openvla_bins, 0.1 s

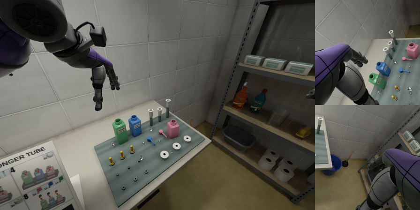R 428 4 296, 0 84 55, 8 -55 83, 96, tips 15 -12 123, 21 106 124, 4 106 125, -13 107 122. L -145 -29 363, 0 84 55, -8 54 -84, 96, tips 15 12 123, 23 -106 124, 6 -106 125, -10 -40 66. Base. Head 5 33. Camera 573, 0 -84 -55

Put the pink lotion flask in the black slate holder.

128 128 128 128 128 128 255 128 128 128 128 128 128 128 128 128 128 128 128 128 128 128 128 128 128 255 128 128 128 128 128 128 128 128 128 128 128 128 138 117 129 128 128
